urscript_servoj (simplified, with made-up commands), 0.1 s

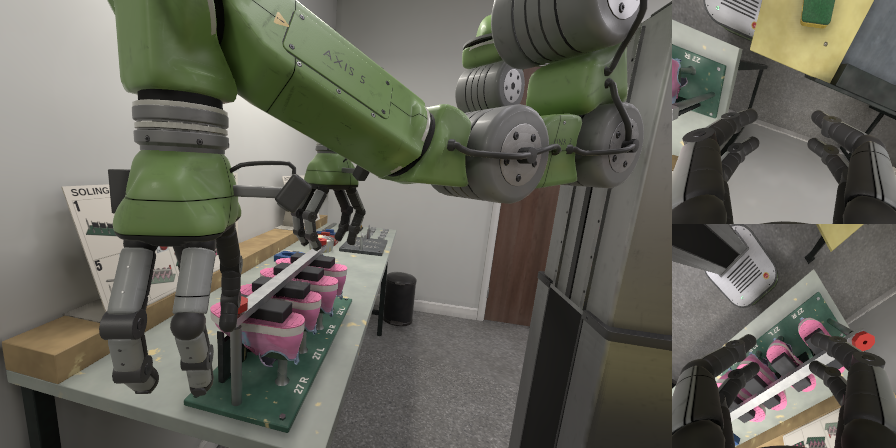R joints -47 -15 92 37 64 -152 57, 370 114 1090, 0 1 -100, 59 80 1, 60, tips 19 -38 146, 18 38 146, -18 38 146, -18 -38 146. L joints 39 -25 96 43 62 -150 -47, 386 447 1075, 0 -1 -100, -35 94 -1, 60, tips 18 38 147, 18 -38 146, -18 -38 146, -18 37 146. Torso joints 825. Base. Camera 224 638 1219, 24 -95 -18, -97 -25 5
right: servoj([-0.8217, -0.2568, 1.6129, 0.6466, 1.1092, -2.6520, 0.9963])
right: rq_move(133)
right: set_thumb([0.019, -0.038, 0.146])
right: set_index([0.018, 0.038, 0.146])
right: set_middle([-0.018, 0.038, 0.146])
right: set_ring([-0.018, -0.038, 0.146])
left: servoj([0.6868, -0.4421, 1.6826, 0.7424, 1.0893, -2.6236, -0.8128])
left: rq_move(134)
left: set_thumb([0.018, 0.038, 0.147])
left: set_index([0.018, -0.038, 0.146])
left: set_middle([-0.018, -0.038, 0.146])
left: set_ring([-0.018, 0.037, 0.146])
set_torso([0.825])
set_base([0.000, 0.000, 0.0000])

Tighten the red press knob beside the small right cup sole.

halt
